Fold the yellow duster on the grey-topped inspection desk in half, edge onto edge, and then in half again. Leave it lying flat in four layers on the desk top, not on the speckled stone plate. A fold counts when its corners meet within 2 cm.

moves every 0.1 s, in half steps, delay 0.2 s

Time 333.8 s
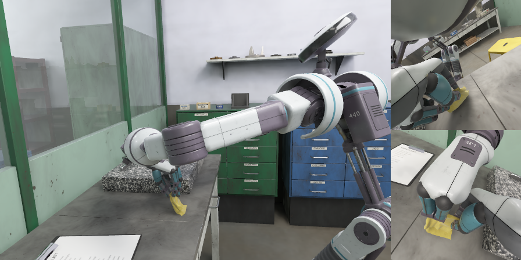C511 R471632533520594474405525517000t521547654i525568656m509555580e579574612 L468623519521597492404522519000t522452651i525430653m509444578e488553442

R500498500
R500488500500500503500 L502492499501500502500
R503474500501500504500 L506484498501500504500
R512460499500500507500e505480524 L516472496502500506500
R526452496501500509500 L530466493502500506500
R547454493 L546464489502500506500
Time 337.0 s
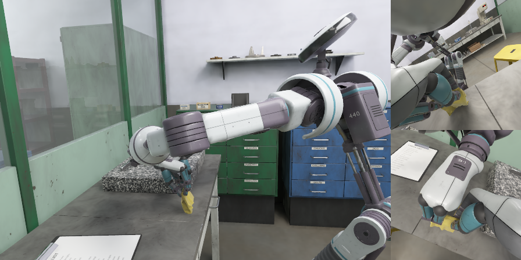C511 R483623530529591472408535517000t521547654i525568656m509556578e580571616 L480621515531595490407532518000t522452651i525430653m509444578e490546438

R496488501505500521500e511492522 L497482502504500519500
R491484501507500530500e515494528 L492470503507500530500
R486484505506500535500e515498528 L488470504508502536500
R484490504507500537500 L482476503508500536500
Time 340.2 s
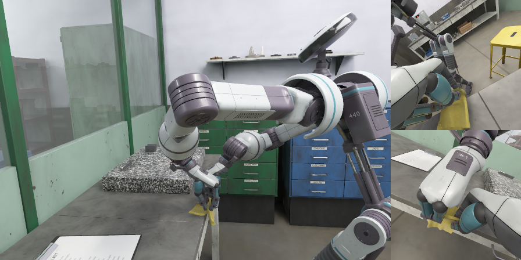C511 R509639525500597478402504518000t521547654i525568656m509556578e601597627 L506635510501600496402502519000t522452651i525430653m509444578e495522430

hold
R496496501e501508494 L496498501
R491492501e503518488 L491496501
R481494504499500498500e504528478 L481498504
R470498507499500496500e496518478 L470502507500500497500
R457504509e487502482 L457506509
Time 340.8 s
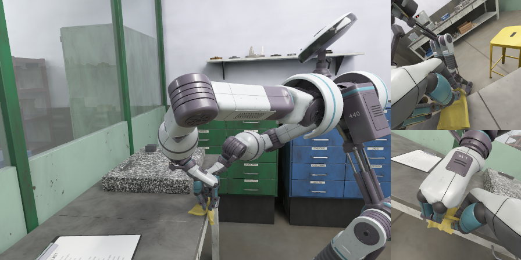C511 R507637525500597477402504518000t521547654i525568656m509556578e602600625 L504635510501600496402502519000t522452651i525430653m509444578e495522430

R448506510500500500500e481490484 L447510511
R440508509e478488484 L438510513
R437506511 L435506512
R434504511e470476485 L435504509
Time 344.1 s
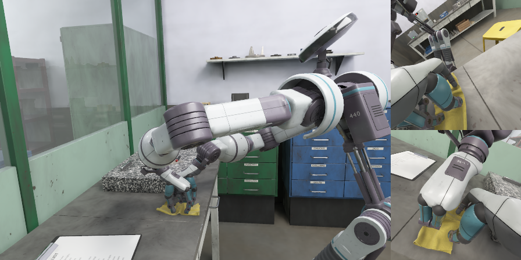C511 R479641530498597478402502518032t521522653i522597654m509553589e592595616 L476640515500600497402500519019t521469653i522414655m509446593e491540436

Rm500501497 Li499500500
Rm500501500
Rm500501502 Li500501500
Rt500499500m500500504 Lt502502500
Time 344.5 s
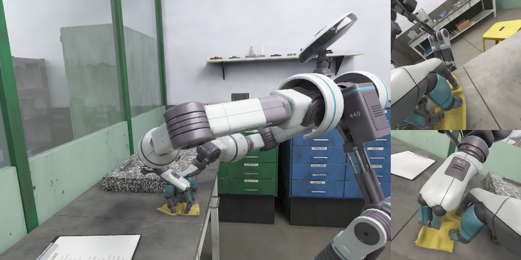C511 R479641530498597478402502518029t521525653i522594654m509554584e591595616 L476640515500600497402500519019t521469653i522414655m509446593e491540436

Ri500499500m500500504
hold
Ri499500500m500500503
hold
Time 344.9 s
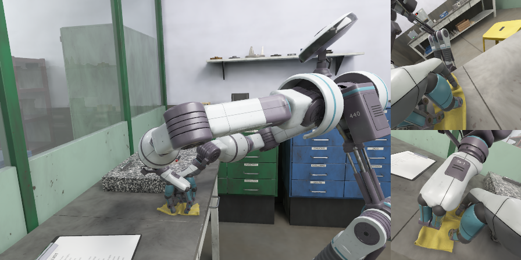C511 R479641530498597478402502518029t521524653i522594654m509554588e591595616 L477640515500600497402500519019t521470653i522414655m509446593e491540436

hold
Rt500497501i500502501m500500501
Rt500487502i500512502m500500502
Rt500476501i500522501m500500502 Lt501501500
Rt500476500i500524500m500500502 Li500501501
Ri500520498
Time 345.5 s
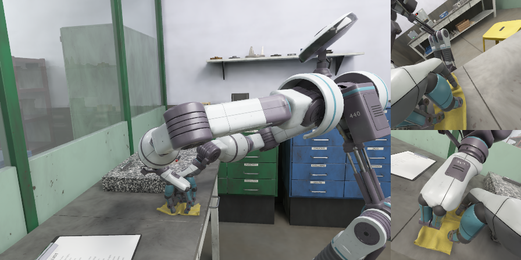C511 R479641530498597478402502518039t521517654i522599656m509554591e591595616 L477640515500600497402500519019t522470653i522415655m509446593e491540436

Ri499513497
hold
Rt500501500i499499500 Lt501499501
Rt500506501i499492502m500500497
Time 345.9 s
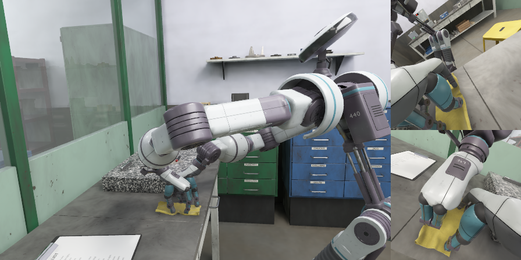C511 R479641530498597478402502517071t521496654i522622654m509554593e592595616 L477640515500600497402501519020t522471653i522415655m509446593e491540436

Ri500491502m500499496 Li500500499
Rt500503500i500493501
Rm500500496 Lt501499500i500499499
Ri500498500m500500496 Lt500499500
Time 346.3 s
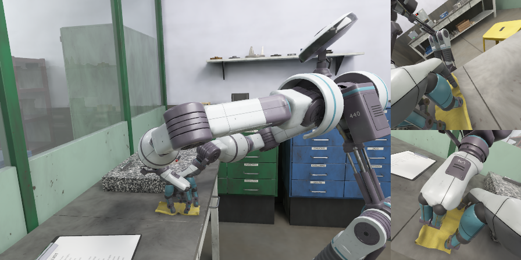C511 R479641530498597478402502518064t521501654i522617655m509553589e592595616 L476640515500600497402500519019t522470654i523416655m509446593e491540436

hold
Rt500499500m500501498
Ri499499500m500501501 L502508499t500499499
hold
Rt500499500i499500500m500500503
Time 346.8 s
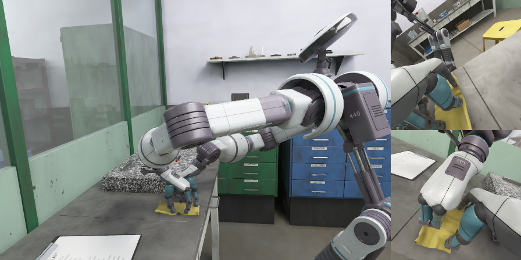C511 R479641530498597478402502518065t521500654i522617655m509555586e592595616 L476640515499600497402500519019t521469653i523415654m509446593e491540435

R500508500m500500503
Rm500500503 Lt500498500i500501500m500500499
Rt500499500 Lt501494499i501504499m500500497
Rm500500502 Lt501492499i501507499m500501496
Lm500500496
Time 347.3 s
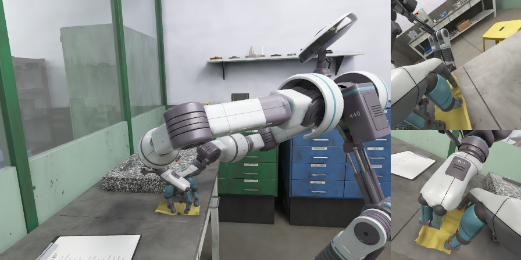C511 R479641530498597478402502518067t521499654i522618655m509554589e592595616 L476640515500600497402500519018t521469653i523415654m509446593e491540436

Li500503500m500500496
Lt501498500i500500501m500500496
Rm500500501 Lt501500501i500498501m500500496
R500504500 Lt501501500m500500498
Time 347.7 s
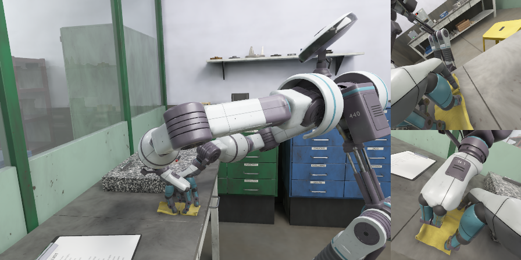C511 R479641530498597478402502518067t521498654i522618655m509554591e592595616 L476640515500600497402500519009t521463652i524421654m509446587e491540436

R498498501499500496500 L499508498t501505501i499493501m500500503
R495490503499494491500 Lt500510501i498490501m500502505
R491482509496484488500 Lt500511501i498489501m500502505
R487478512493474487500e485466510 Lt500511501i498490500m500500504
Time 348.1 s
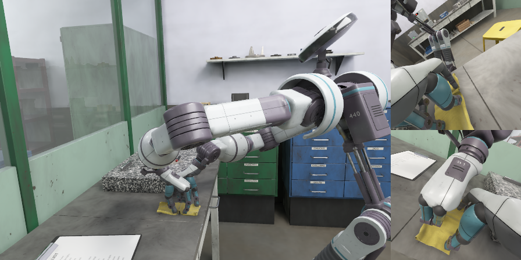C511 R479640530500597477401504516067t521498654i521617655m509554592e591594616 L476640515500600497402501519014t521466653i523417654m509446588e491540436

R479482515492466489500t500498500i500503500m500500501e483466507 L500510500t501510501i499492500
R471488511490466490500e482472496 Lt501508500i499494500
R469494508491470494500e480480485 Lt501507500m499499502
R472500503494476495500 L499510498t500506500
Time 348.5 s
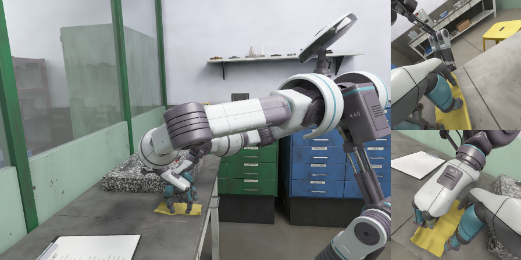C511 R476637533513596474401512495070t521497654i521620655m509554592e587587617 L477640515500600497402500519027t521474653i522408655m509447592e491540436

R481504501496484498500 Lm500499501
R491504501500492500500 Lt500501501i500499500
R497502500500496500500 Lt500500501i500501500m500500499
Lm500500498
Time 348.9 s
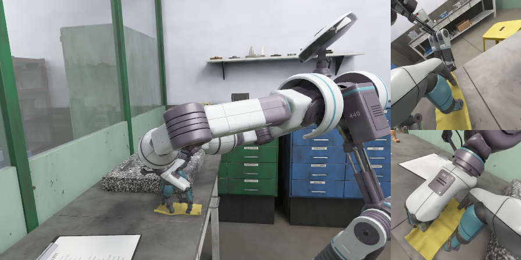C511 R472637533518595473403514482071t521496654i521620655m509554592e585585614 L476640515500600497402501519028t521475652i522407654m509446593e491540436

hold
R498502501
Lt500499500
hold
hold
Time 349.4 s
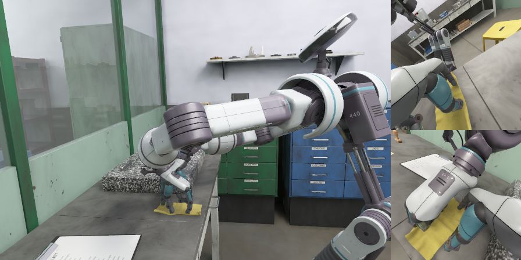C511 R472637533519595474403514481071t521496654i521620655m509554592e585585614 L476640515499600497402500519027t521475653i522408654m509446591e491540436

Li500501500
hold
R497504500
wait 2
R500500500
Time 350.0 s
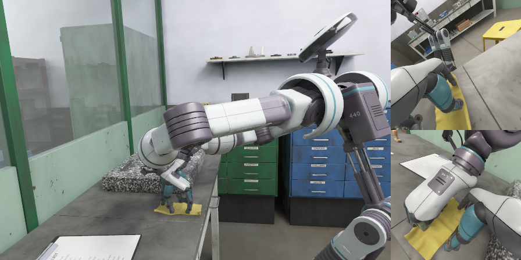C511 R472637533519595474403514481071t521496654i521620655m509554592e585586613 L476640515499600497402500519027t521474653i522408654m509446591e491540436

hold
R499506506
R499514508
R498518511
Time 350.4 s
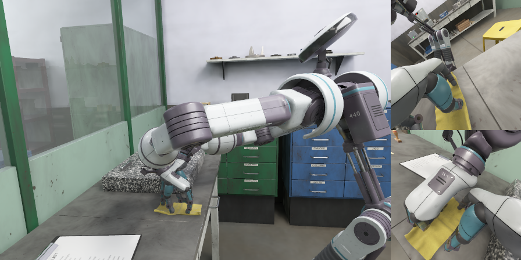C511 R472637534519595474403514481071t521496654i521620655m509554592e585586614 L476640515499600497402500519027t521474653i522408654m509446591e491540436

R497516507
R495510506
R493506507t500500499
R491506511
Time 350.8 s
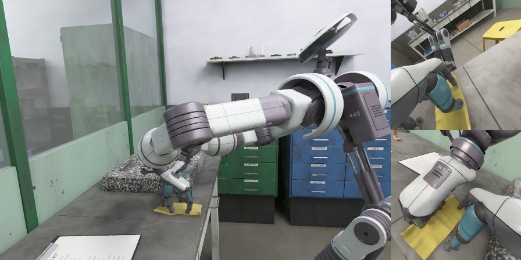C511 R472639535518595474403513481071t521496654i521620655m509554592e586587614 L476640515499600497402500519027t521474653i522408654m509446591e491540436

R491506514i500500499
R489506515e496486505
R488506518e493478507
R486506518i498502499e491474509
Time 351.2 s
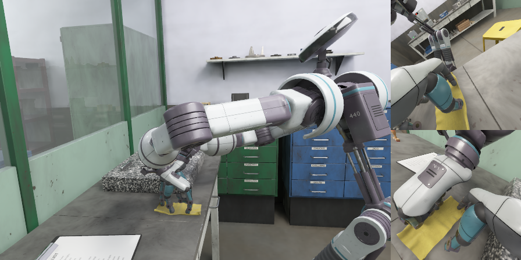C511 R471640537518595473403513481070t521496653i522619655m509554592e586587614 L476640515499600497402500519027t521474653i522409654m509446591e491540436

R484504519e492476506
R484506519i497503499e494482502
R484504522502502499500i496504499
R485504520i496505499
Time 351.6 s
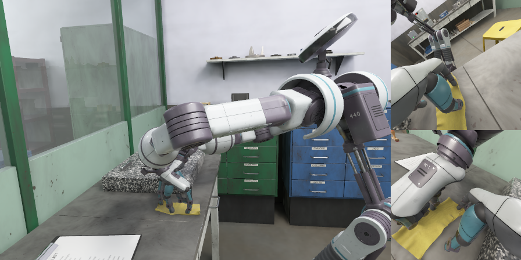C511 R469640540518595473403513480069t521496653i523617655m509554592e584583615 L476640515499600497402500519027t519475653i522410654m509446591e491540436

R485504520i495506499
R487498517i495508498
R491492514i495508498
R493486510
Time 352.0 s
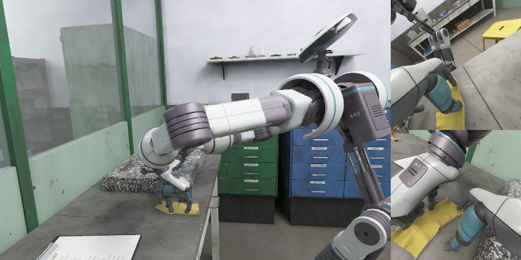C511 R466639543518595473403513480070t521496653i522619655m509554592e583581615 L476640515499600497402500519029t517477653i522411654m509446591e491540436

R496484505i501499500
R498488501i503496501
hold
hold
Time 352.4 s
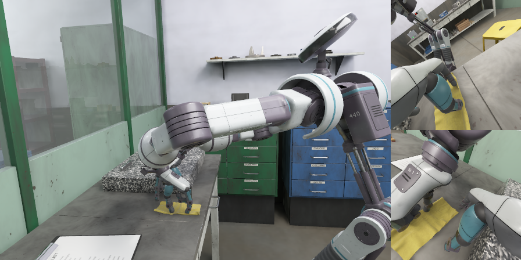C511 R465636544518595474403514481071t521496653i520622654m509554592e583579616 L476640515499600497402500519027t519475653i522410654m509446591e491540435

Lt502499500
hold
R504494495
R511490487
R521492478
R526500471
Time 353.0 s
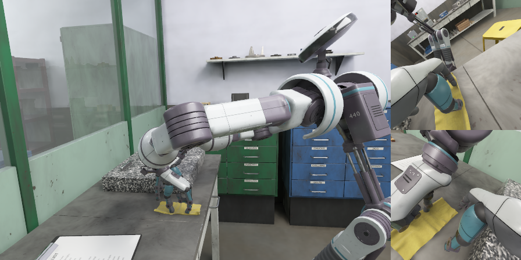C511 R466635544518595474403514481070t521496653i521620654m509554592e583579616 L476640515499600497402500519027t519475653i522410654m509446591e491540435

R525512473
R516520481
R507522493e503506500
R500514500
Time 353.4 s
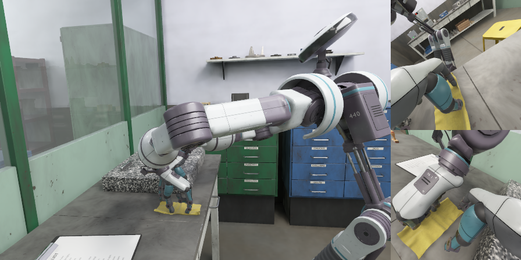C511 R471636539518595474403513482070t521496653i521620654m509554592e585581617 L476640515499600497402500519027t520475653i522410654m509446591e491540436

R495508506
R494504509
R493502510
R491502511
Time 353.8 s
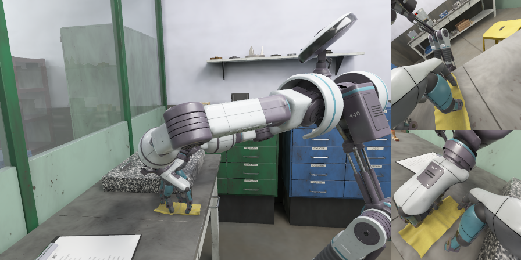C511 R471638539518595474403514481070t521496653i521620654m509554592e585582617 L476640515499600497402500519027t520475653i522410654m509446591e491540436

R491502511
R493500510
R494502509
R495504506
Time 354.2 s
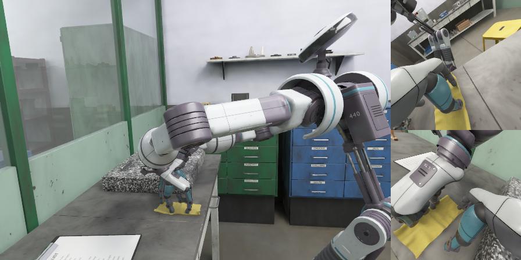C511 R470639541518595474403514481070t521496653i521620654m509554592e585581617 L476640515499600497402500519027t520475653i522410654m509446591e491540436

R495508503
R495510503
R498510504
R496508505
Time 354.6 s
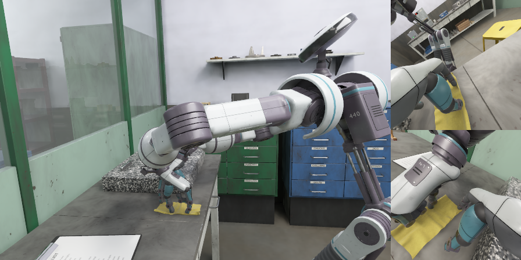C511 R469639542518595474403514481070t521496653i521620654m509554592e585582617 L476640515499600497402500519027t520475653i522410654m509446591e491540436

R496508505
R495506506
R495498506
R493490507
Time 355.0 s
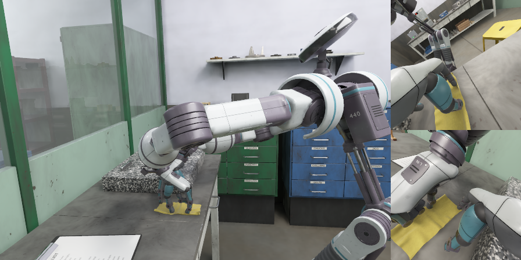C511 R468640543517595473403513481070t521496653i522620655m509554592e585582617 L476640515499600497402500519027t520475653i522410654m509446591e491540436

R491482509i498501500
R489476508i499500500
R492484506
R494494502i501499500
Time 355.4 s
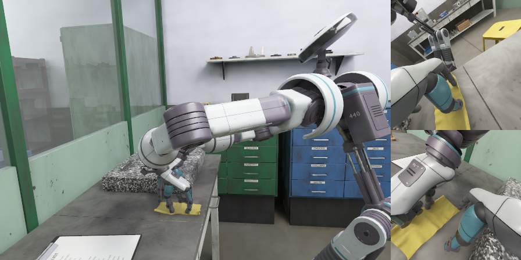C511 R467637545518595474403513481071t521496653i521621654m509554592e584580617 L476640515499600497402500519027t520475653i522410654m509446591e491540435

Ri501500500
hold
R500500500t500503500i500498500
R502498499500502500500t500507500i500495500 L502506499
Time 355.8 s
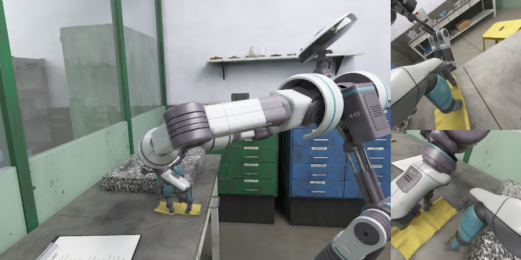C511 R466636545518595474403514481070t521496653i521620655m509554592e583580617 L476640515499600497402500519027t520475653i522410654m509446591e491540436

R503496498501504502500t500510500i500492500 L502502499
R506496495501506502500t500511500i500490500e505492514 L499496498
R511494495501508502500t500511500i500489500 L499492498
R516494491502510503500t500511500i500489500 L498488501
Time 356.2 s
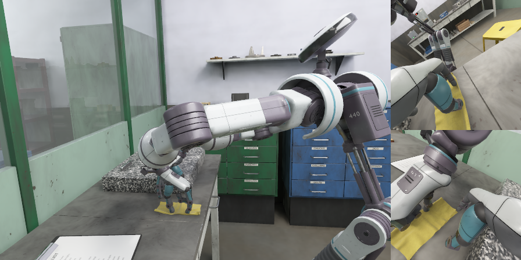C511 R467635545517595474402513483059t521504653i521613655m509554592e584580617 L476640515500600497402500519026t520474653i522409654m509446591e491540435

R518496487501512504500t500511500i500489500 L498488501t500501500m500500502
R519496482502514503500t500511500i500489500 L497488502
R518498480503514505500t500510500i500489500 L494490502
R518500477503514505500t500498500i500499500 L492492503
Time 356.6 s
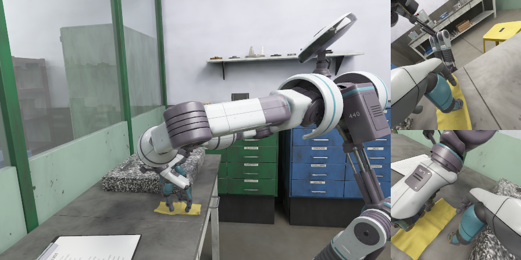C511 R470634542512596473401511492036t521519653i521597655m509554592e586579621 L476638515500600496402501519027t521475653i522409654m509446592e491539435

R519504479503516505500t500498500i500499500m500500499 L492494503
R518502477503516505500t500499500i500497500m500500501 L494494502
R515502477503514505500t500504500e500502497 L494496502
R515504477502512503500t500505500 L494500502
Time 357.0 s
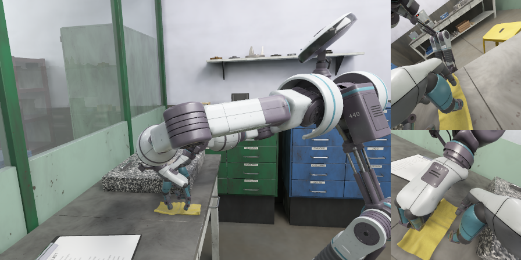C511 R473634538506597475400507503032t521521653i522593655m509554592e587581622 L474636516500600497402501519027t521475653i522409654m509446593e491539436

R512506479504512502500t500505500 L494500502
R510510483504510502500t500501500i500498500m500500499 L496502501
R507508485502508503500i500499500m499500500 L496502501500502500500
R505508489501506502500t501500500i500499500 L497502502
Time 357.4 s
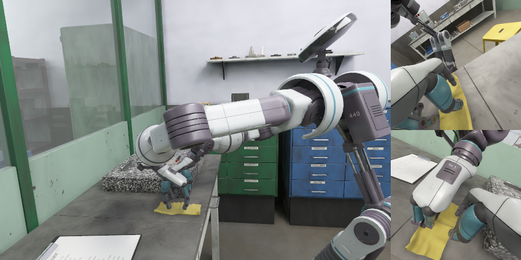C511 R476635534502597477401505511026t521525653i522590655m509554593e587581621 L473636516500600496402501519027t521475653i522409654m509446593e491540436

R503508493t500502500i500501500 L498502501
R501506494500504500500
L499502498
hold
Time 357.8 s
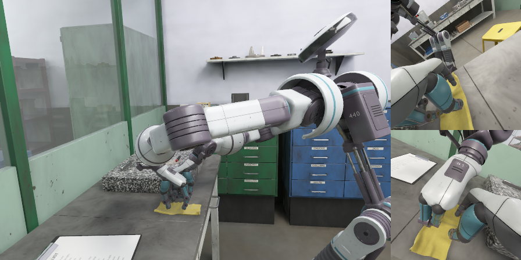C511 R476636532500597477401504515025t521526653i522589655m508554593e587583620 L473636516500600496402501520027t521475653i522409654m509446593e491541436

hold
R500502500
hold
Lt500499500i500501500
L500502500t500496500i500504500
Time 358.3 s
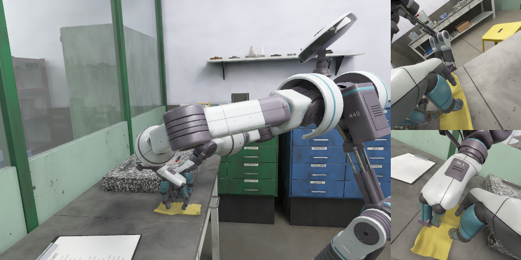C511 R476636532500597477401504516024t521527653i522590655m508554593e587584619 L473636516500600496402501520027t521475653i522409654m509446593e491541436

R502504499501500502500
R502508499 L502504499t500496500i500504500
R502510499 L502504499t500497500i500504500
R500510500 L500508500t500497500
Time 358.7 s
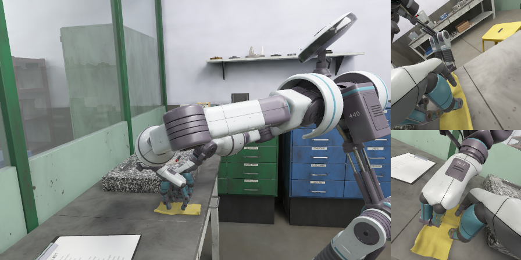C511 R477637531499597478401503516024t521527653i522590655m508554593e588584619 L473636516500600496402501520021t521471653i522413655m509446593e491541436

R498514501 L498510501t500501500i500501500
R498516501 L500512500t501500500m500500499
R500514500e506522491 L500512500t500499500i500501500m500500501
R500514500e509530489 L500514500t500499500i500501500m500500499
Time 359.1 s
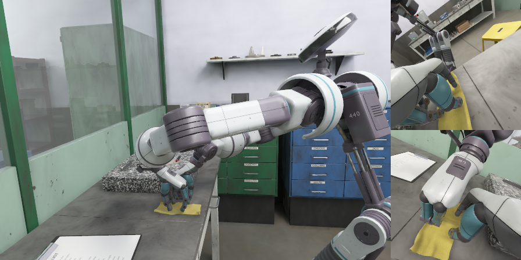C511 R477639531499597478401503516024t521527653i522590655m508554593e588585619 L473638516500600496402501520019t521470653i523415655m509446593e491542437

R500514500e509532489 L500514500
R500514500e506520491 L500512500
R500516500 L500512500m500500499
R500516500
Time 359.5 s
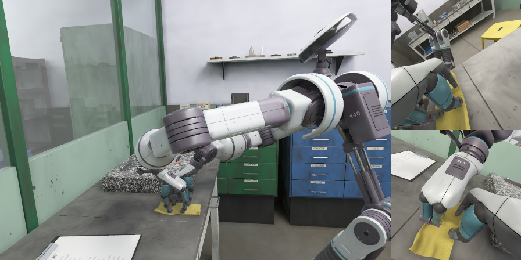C511 R476641531499597477401502516024t521527653i522589655m508554593e589590617 L473640516500600496402501520018t521469653i523416655m509446592e490543437

hold
Ri499500500 Lm500500499
hold
Rt500501500i500499500 Lt500498500i500501500
Rt500504500i500496500 Lt501494499i501505499m500500499
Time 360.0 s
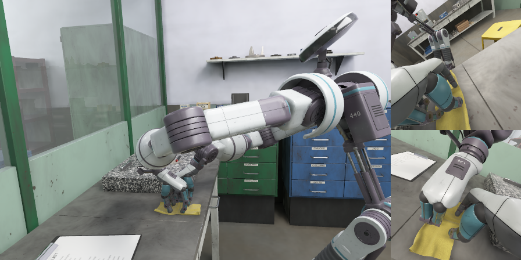C511 R477641531498597478401501516024t521527653i522589654m508554593e590591617 L473640516500600496402500520018t521469653i523416654m509446590e490543437

Lt501490498i501509498m500500496
Rt500504500 Lt501490498i502510498
Rt499504500i500497500 Lt500492499m500500496
Ri500497500 Li500504499m500500496
Rt499504500 Lt500496500i500503500m500500496
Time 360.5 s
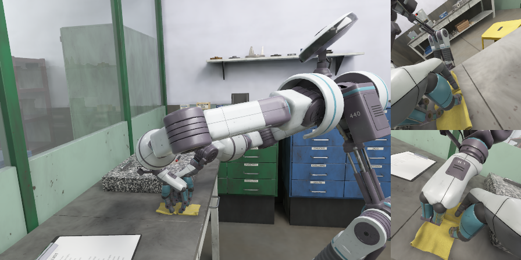C511 R477641531498597478401502516019t522531653i522587654m508554593e590591617 L473641516500600496402501520004t522460651i524425653m509446587e490543437

Rt500504500i500497500 Li500503500m500500496
Rt500504500i500497501 Lt500497500i500504500m500500496
Rt500503500 Lt500496499i500504499m500499497
Rt499503500i500497500 Li500504499m500499498
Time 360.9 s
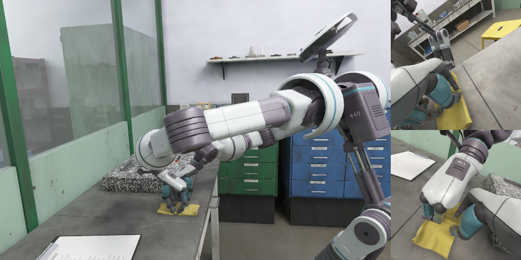C511 R477641531498597477401502516014t522535653i523584654m508554593e590591617 L473641516500600496402501520000t522456651i525429652m509446582e490543437

Rt499503500i500495500 Lt500496499
Rt499504500 Lm500499499
Ri500496500 Li500502500
Rt500504500i501496500
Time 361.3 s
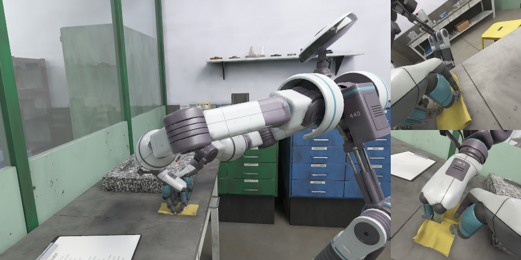C511 R477641531498597477401502516007t522539653i523579655m508554593e590591617 L473641516500600496402501520000t522453650i525432652m509444579e490543437

Rt499504500i500496500 Li500503500
Rt499504500 Lt500497500
Rt499504500i500497501 Lt500496500i500503499
Rt499504500i500497501 Li501504499
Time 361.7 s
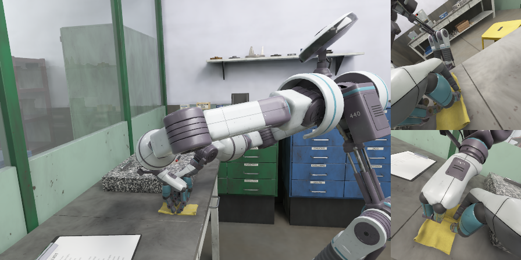C511 R477641531499597477401502516001t522543653i524574654m508554593e590591617 L473641516500600496402501520000t522453651i525432653m509444579e490544437

Rt499504500i500496500 Lt501495499
Rt500505500i501494500 Li501505499
Rt499505500i500499500
Rt500504499i501496499m501500500 Lt500494499
